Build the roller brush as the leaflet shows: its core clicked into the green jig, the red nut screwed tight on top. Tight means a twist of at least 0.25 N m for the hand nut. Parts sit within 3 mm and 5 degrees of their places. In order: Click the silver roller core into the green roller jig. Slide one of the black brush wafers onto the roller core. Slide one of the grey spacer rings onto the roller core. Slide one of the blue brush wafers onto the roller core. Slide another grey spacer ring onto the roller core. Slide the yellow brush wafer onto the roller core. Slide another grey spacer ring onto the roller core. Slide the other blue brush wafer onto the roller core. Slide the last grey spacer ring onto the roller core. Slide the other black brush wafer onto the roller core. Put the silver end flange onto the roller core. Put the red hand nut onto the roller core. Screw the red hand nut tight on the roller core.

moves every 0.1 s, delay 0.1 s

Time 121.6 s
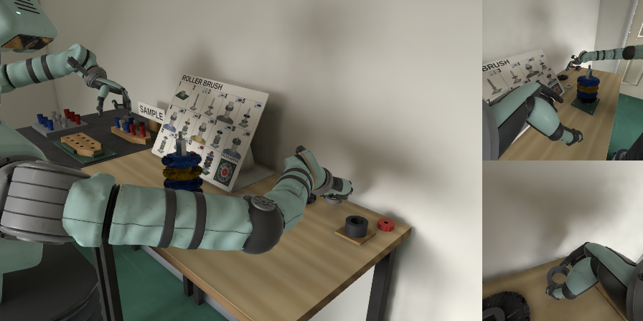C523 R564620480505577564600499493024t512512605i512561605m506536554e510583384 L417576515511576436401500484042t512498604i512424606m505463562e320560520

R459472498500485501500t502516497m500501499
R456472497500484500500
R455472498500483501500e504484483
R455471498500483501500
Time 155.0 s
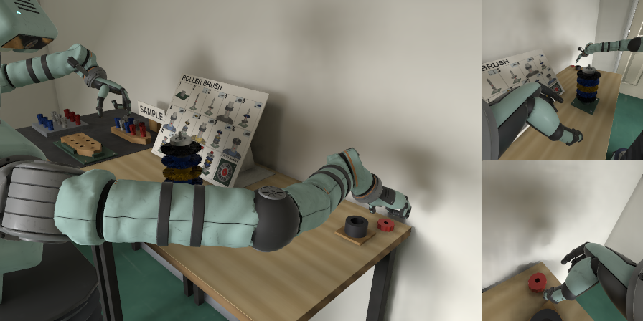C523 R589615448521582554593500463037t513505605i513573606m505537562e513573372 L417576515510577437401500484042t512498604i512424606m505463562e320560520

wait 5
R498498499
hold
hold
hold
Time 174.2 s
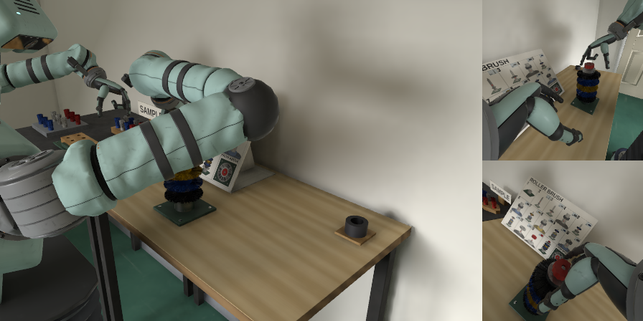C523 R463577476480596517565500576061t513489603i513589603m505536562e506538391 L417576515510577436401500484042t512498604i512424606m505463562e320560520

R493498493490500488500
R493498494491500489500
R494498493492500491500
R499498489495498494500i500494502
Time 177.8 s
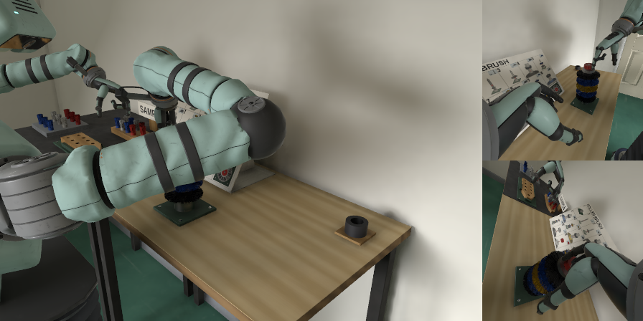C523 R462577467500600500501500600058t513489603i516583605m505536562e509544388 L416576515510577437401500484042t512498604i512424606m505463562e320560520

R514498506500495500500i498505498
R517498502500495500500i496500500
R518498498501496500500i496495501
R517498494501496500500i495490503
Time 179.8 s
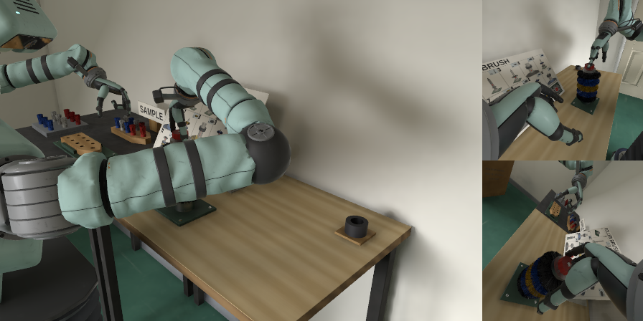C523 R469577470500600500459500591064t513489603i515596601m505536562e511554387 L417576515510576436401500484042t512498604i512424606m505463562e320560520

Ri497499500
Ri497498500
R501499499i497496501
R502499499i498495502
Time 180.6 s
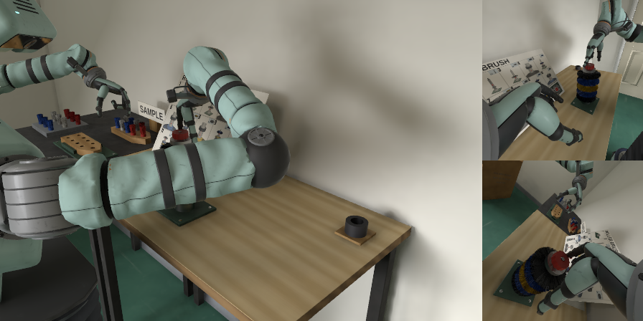C523 R473577472500600501453499588064t513489603i511594601m505536562e511556388 L417576515510576436401500484042t512498604i512424606m505463562e320560520

R510500491499495499500i501491503
R506499489499495499500i503491504
R501499488500494500500i504491504
R496499488500493500500i505491504
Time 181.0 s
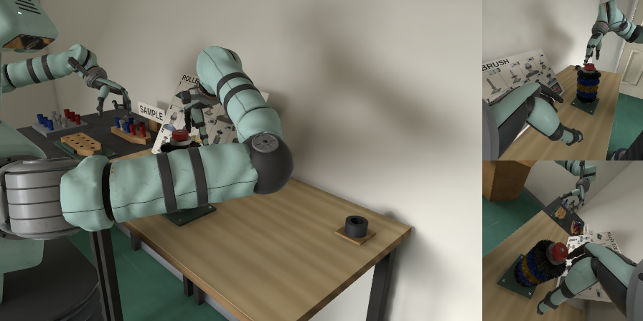C523 R478577470500600500447500585062t513489603i508591602m505536562e512557385 L417576515510576436401500484042t512498604i512424606m505463562e320560520

R491499488499493500500i506492503
R485500488499492499500
R483499492500491499500i506501500
R486498499500492500500i504507498
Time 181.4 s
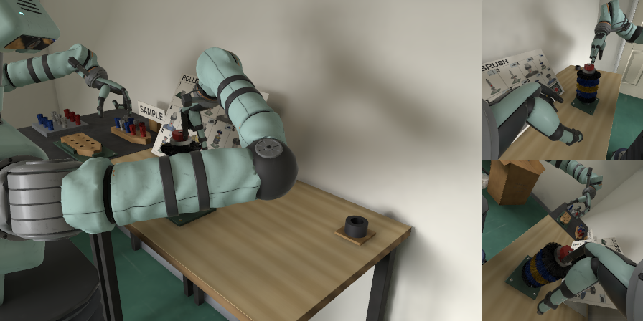C523 R475577465500600501440500580055t513489603i513577607m505536562e512558383 L417576514510577437401500484042t512498604i512424606m505463562e320560520

R491500505499493500500i503510497
R495500507499494500500i501512497
R497499509500495500500i500513496
R499499511500495500500i498513495
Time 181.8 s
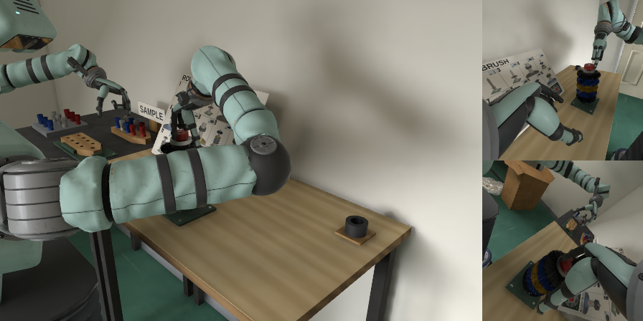C523 R471578468500600500432500573057t513489603i518581607m505536562e511559387 L417576515510577436401500484042t512498604i512424606m505463562e320560520

R504498513500495500500i497511495
R507498513501496500500i495509496
R506499508501498500500i494506497
Ri494502499
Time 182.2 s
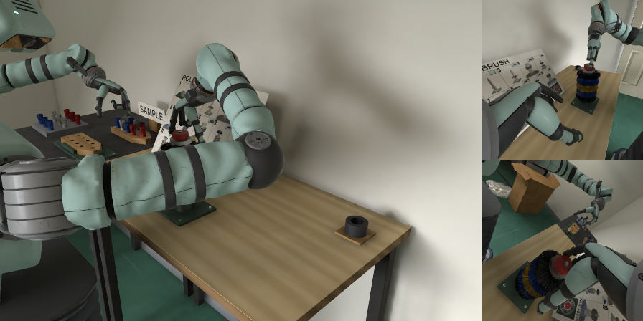C523 R472577473500600500426500567063t513489603i518594602m505536562e510559393 L416576515510577436401500484042t512498604i512424606m505463562e320560520

R502499498i495499500
Ri495497501
R501498498i496494502
R505499502i498493503
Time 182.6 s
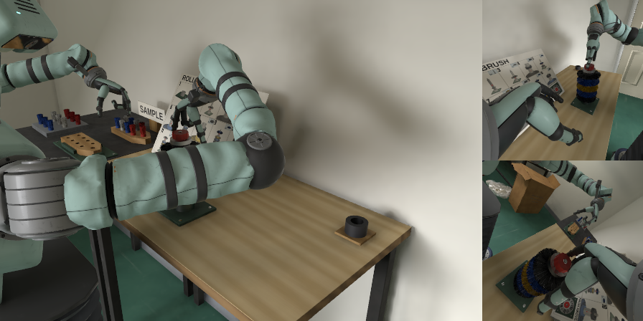C523 R473577473500600500426500568064t513489603i511596601m505536562e510559394 L417576515510577436401500484042t512498604i512424606m505463562e320560520

R510499504i499492503
R513499502i499491503
R513499498500500499500i500491504
R511499493500499499500i501491504
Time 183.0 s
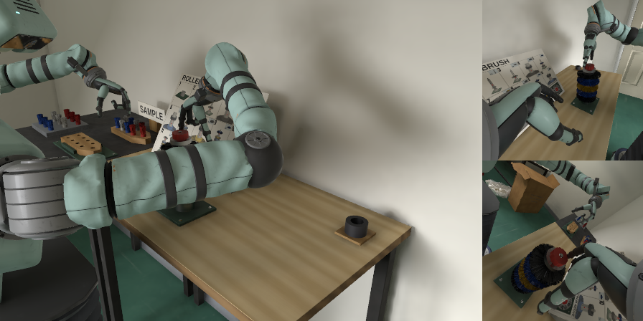C523 R477577475500600500426500568063t513489603i510593602m505536562e509560394 L417576515510576436401500484042t512498604i512424606m505463562e320560520

R507499489i502491503
R502499487i504491504
R498500485i504494503
R492500485i505498501
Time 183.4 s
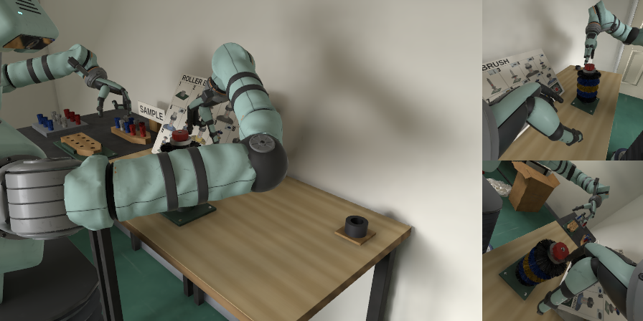C523 R480577472500600500427500568058t513489603i509583605m505536562e510559391 L417576515510576436401500484042t512498604i512424606m505463562e320560520

R487498486i505502500
R485498490i505507499
R486499496500498500500i504511498
R487499502i503513496
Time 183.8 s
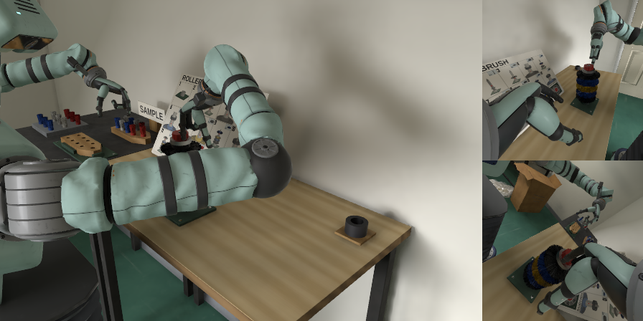C523 R476577467501600501426500567055t513489603i514577607m505536562e511560387 L417576514510577437401500484042t512498604i512424606m505463562e320560520

R489499506i502516495
R492499509i501516494
R496499511i499514494
R501498512500500500500i497511495
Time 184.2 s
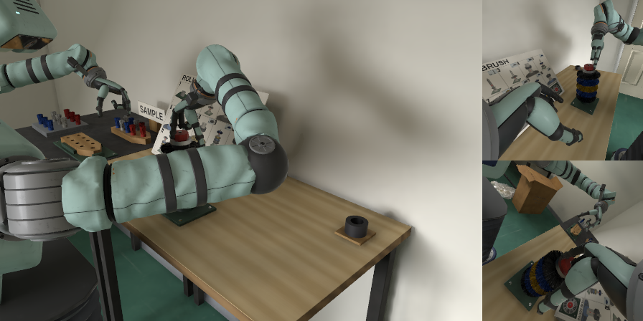C523 R472578469501600500425500566060t513489603i520587605m505536562e511560390 L417576515510577437401500484042t512498604i512424606m505463562e320560520

R505498512i495508496
R504499507i494504497
Ri494501499
Ri495499500
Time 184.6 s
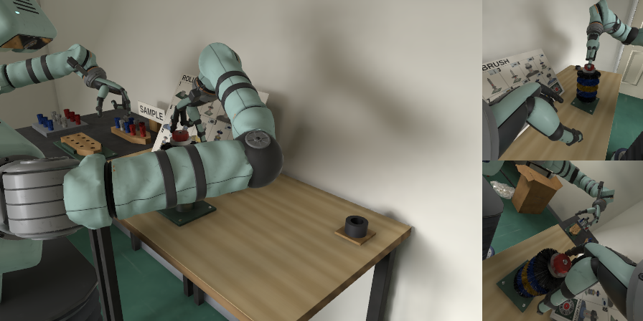C523 R473578474500600500424500566064t513489603i516596601m505536562e509559394 L417576515510576436401500484042t512498604i512424606m505463562e320560520

Ri495497500
R501499499500500500500i496496501
R505499502i497494502
R510500504i498494502
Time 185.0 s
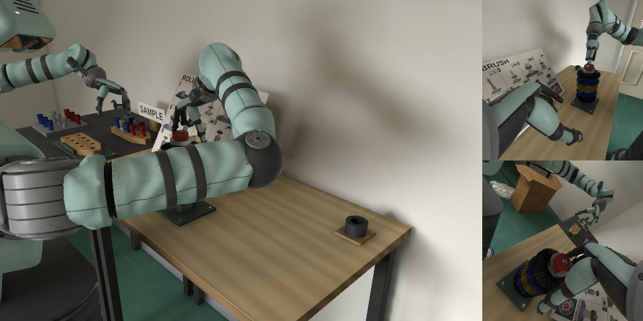C523 R473577474500600500424500565064t513489603i512595601m505536562e509559394 L417576515510577436401500484042t512498604i512424606m505463562e320560520

R513500502i499493502
R513500498i500493503
R511500494i502494503
R509500492i503494502
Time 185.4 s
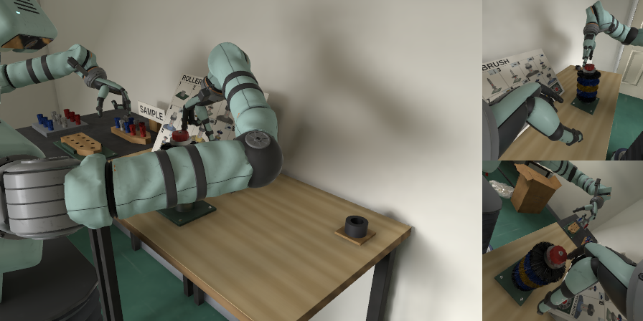C523 R478578475500600500425500566062t513489603i509591602m505536562e509560395 L417576515510576436401500484042t512498604i512424606m505463562e320560520

R510499495i504494503
R511499500500498500500
R502499511500492500500i502499501
R489498521500485500500i501502499
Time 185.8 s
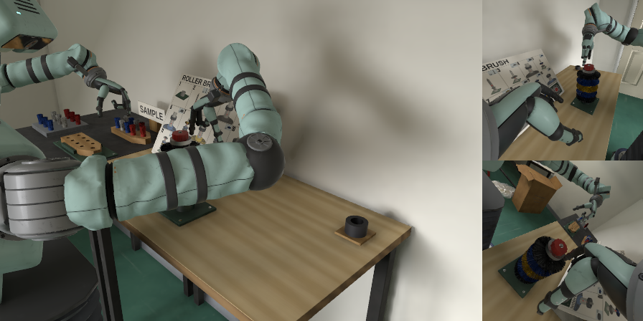C523 R482578475500600500423500564059t513489603i513586605m505536562e510560394 L417576515510577437401500484042t512498604i512424606m505463562e320560520

R480498518500482500500i500503499
R475499509500482499500i500503499
R477499496501482499500
R481498487501483500500t500503501i500497501
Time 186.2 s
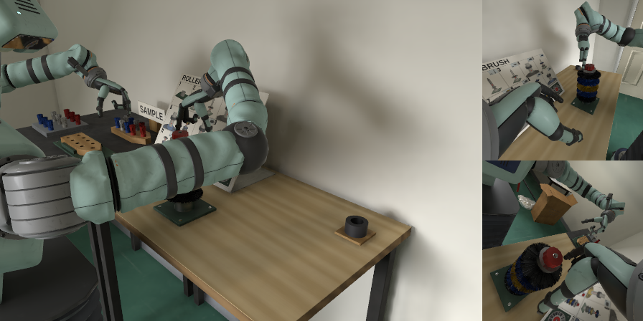C523 R473578482500600499409501541060t513489603i513588604m505536562e504559406 L417576515510576436401500484042t512498604i512424606m505463562e320560520

R485497490500489500500t500505501i500495501
R488497497500495500500
R491497501t500505500i500497500
R495498500t500506501i500496501
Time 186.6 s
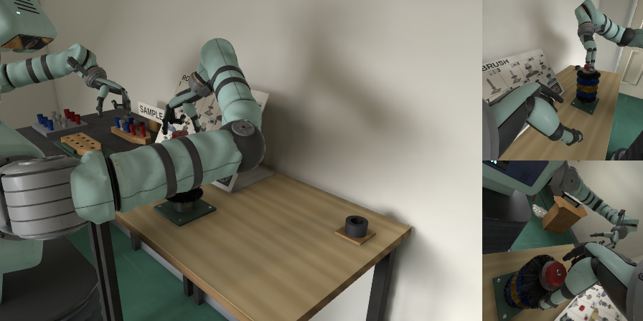C523 R467577479501600500404500527053t513494604i513583605m505536562e503559408 L417576515510577437401500484042t512498604i512424606m505463562e320560520

R498498499t500502500i500499500
hold
hold
hold
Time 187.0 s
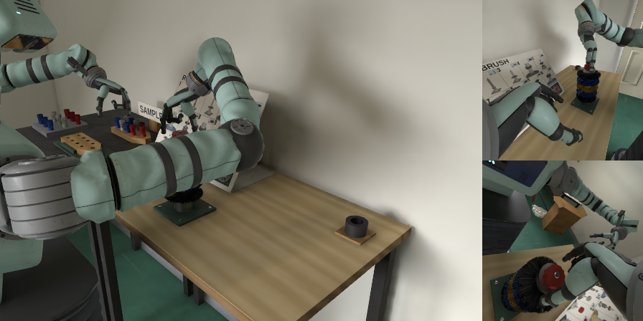C523 R466577479500600500404500527049t513497604i513581605m505536562e502559409 L417576515510577436401500484042t512498604i512424606m505463562e320560520

R500499498500506500500t500502500i500498500
R500499498500511500500t500506501i500494501
R500499498500513501500t500503500i500498500
R500499498500512501500t500505501i500495501
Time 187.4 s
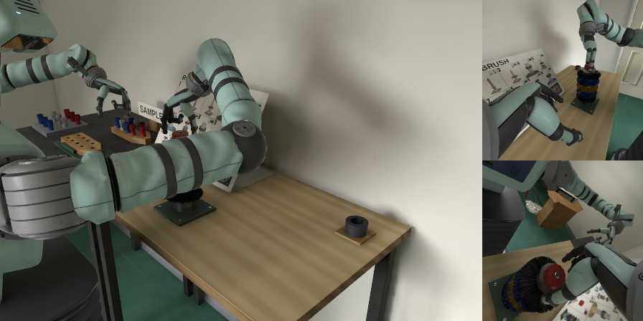C523 R466577479500600500407500538044t513500605i513578606m505536562e503559407 L417576515510576436401500484042t512498604i512424606m505463562e320560520

R500499498500507500500t500516500i500485500m500500498
Rt500501500i499500500m500500501
Rt500508500i500493500m500500499
Rt500496499i500503499m500500501
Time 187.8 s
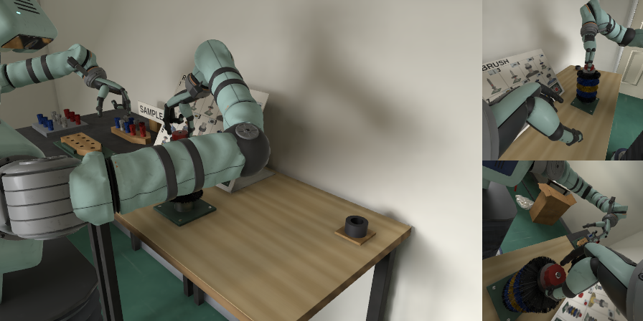C523 R466577479500600500411500546033t513508605i513571606m505536562e504560405 L417576515510577436401500484042t512498604i512424606m505463562e320560520

Rt500499499i500502499
Rt500501499i500500499
Rt500504500i500497500
Rt500505500i500496500
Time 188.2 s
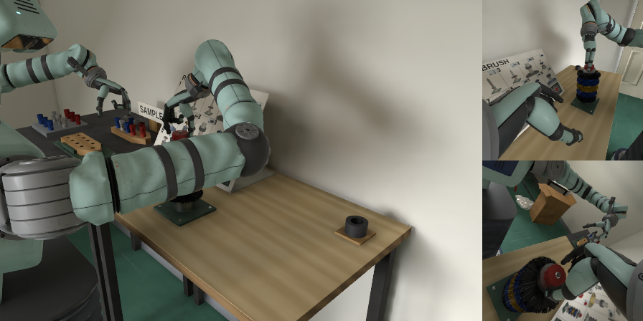C523 R466577479500600500411500546032t513509604i513571605m505536562e504560405 L417576515510577436401500484042t512498604i512424606m505463562e320560520

Rt500505500i500495500
Rt500504500i500495500
Rt500499500i500495500
Ri500495500
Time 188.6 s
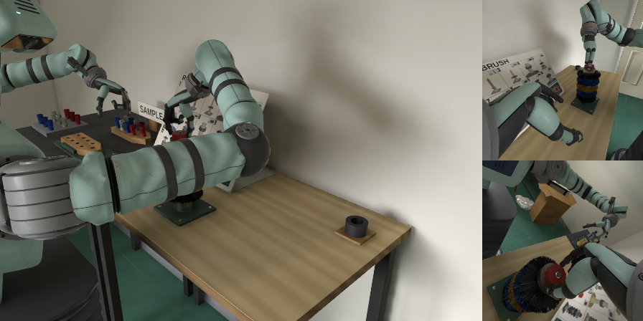C523 R467577479500600500411500546025t513512605i513565606m505536562e504560405 L417576515510577436401500484042t512498604i512424606m505463562e320560520

Ri500494500
Ri500494500
Rt500501500i500499500
Rt500513498i501488497m500500499
Rt501525495i503477492m500500497
Rt503533490i505469486
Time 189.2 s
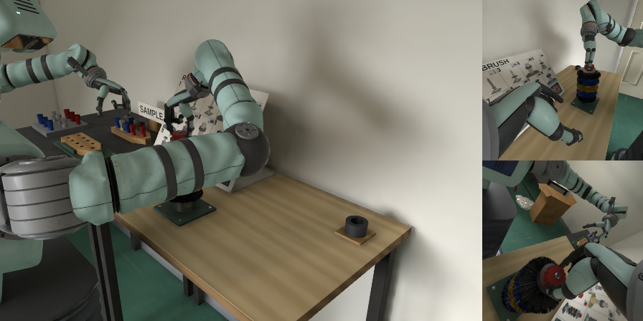C523 R466577479500600500411500546023t513512604i513559606m505536562e504560405 L417576515510577436401500484042t512498604i512424606m505463562e320560520

Ri505470487m500500497
Rt503533489i506469486m500500497
hold
Rm500500497
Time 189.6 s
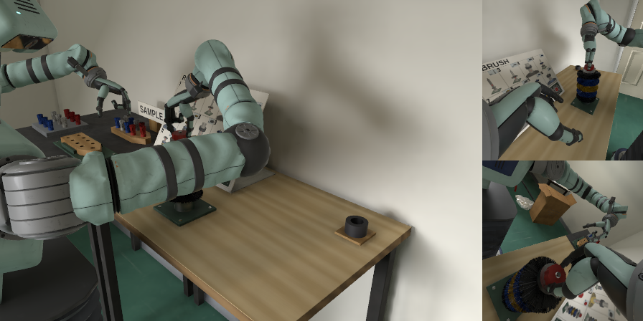C523 R466577479500600500411500546020t513514604i512558605m505537558e504560405 L417576515510577436401500484042t512498604i512424606m505463562e320560520

R500498498501501500500
R500498498501508500500
R500499499500514500500i506469487m500500498
R500499499500516500500
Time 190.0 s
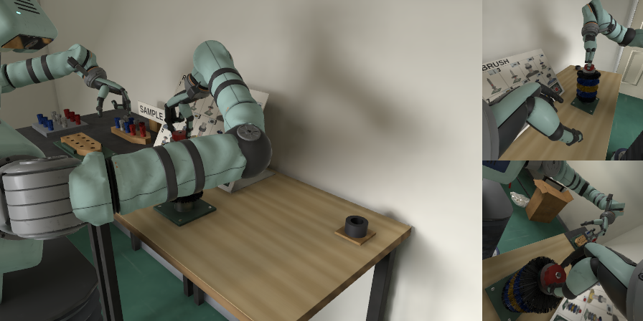C523 R466577479500600500415500553020t512514604i512558605m505537555e505560404 L417576515510576436401500484042t512498604i512424606m505463562e320560520

R500498498500517500500
R500498498500518500500i506469486m500501499
R500499499500517500500
R500498499501517500500
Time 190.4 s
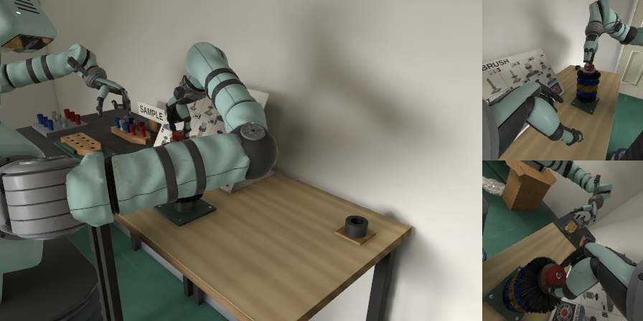C523 R467577479500600500432500573021t511514604i512559605m505537553e507558400 L417576515510576436401500484042t512498604i512424606m505463562e320560520

R500498498501517500500
R500499498500517500500
R500498498500517500500
R500498498500517500500t508532490i505469487
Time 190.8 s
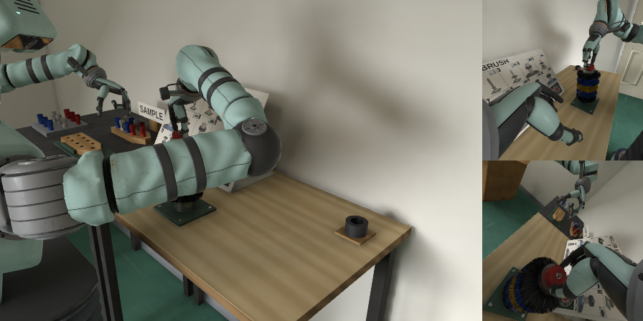C523 R467577479500600500453500588021t509515604i513559605m505538553e508555396 L417576515510576436401500484042t512498604i512424606m505463562e320560520

R500498498500518500500
R500498498500518500500
R499498498500517500500
R499498498500517500500t510532490
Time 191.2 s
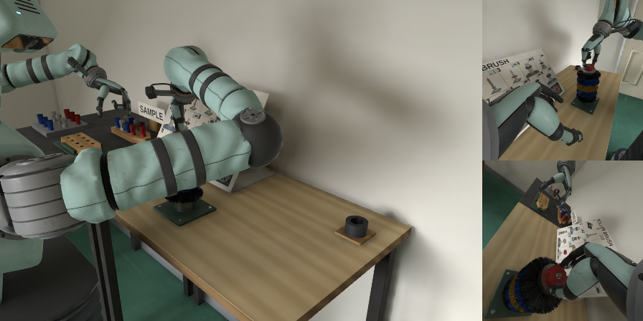C523 R467577479500600500478500598021t508515604i514559605m505538553e508550394 L417576515510576436401500484042t512498604i512424606m505463562e320560520

R499498498500517500500
R499498498500517500500
R499498498500518500500t512532490
R499498498500518500500
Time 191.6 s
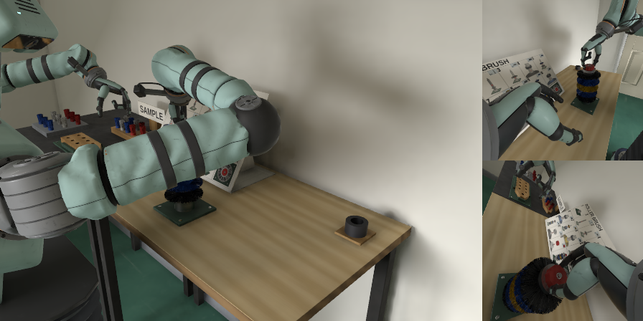C523 R467578479500600500504500600020t508515604i514559605m505538553e507545394 L417576515510577436401500484042t512498604i512424606m505463562e320560520

R499498498500517499500
R499498498500517499500
R499498497500517500500t514532489
R499498498500495500500
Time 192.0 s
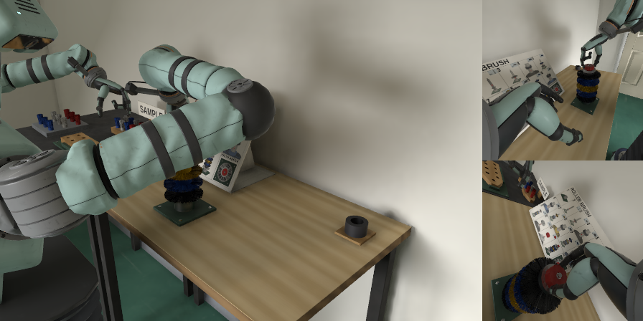C523 R467577479500600501529499596020t508515604i514559605m505538553e505539396 L417576515510577436401500484042t512498604i512424606m505463562e320560520

hold
hold
hold
hold
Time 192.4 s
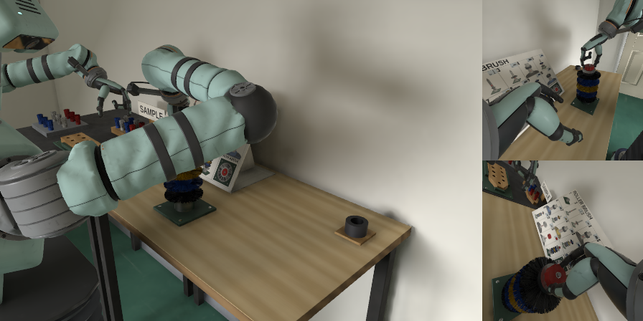C523 R467577479500600501521499598021t511515604i514559605m505538553e506540396 L417576515510577436401500484042t512498604i512424606m505463562e320560520

R498498499500507500500
R499498499500514500500
R498498498500517500500t513533489
R498498499500518500500
